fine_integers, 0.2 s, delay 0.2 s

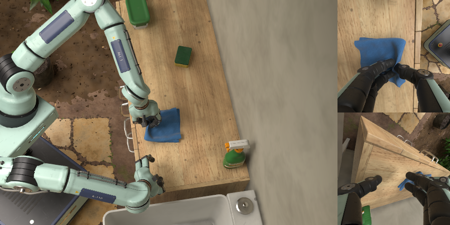R 646 297 882, -20 59 -78, -87 27 42, 60, tips 0 -42 176, 15 40 178, -15 40 178. L 499 457 875, 10 10 -99, -70 -70 -14, 0, tips 0 11 177, 15 -6 178, -15 -5 178. Camera 1002 -119 2509, -25 36 -90, 81 59 1
64592,29658,88198,-15363,23705,9536,5968,0,-4190,17639,1517,4014,17815,-1517,4043,17794,49907,45750,87546,-27745,11582,-791,0,0,1111,17667,1517,-583,17794,-1517,-519,17833

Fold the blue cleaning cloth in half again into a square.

64590,29669,88191,-15363,23707,9536,6027,0,-4238,17643,1517,4034,17814,-1517,4064,17793,50443,46044,85045,-27733,11447,-942,4,0,-1879,15997,1517,1765,16608,-1517,1891,16575
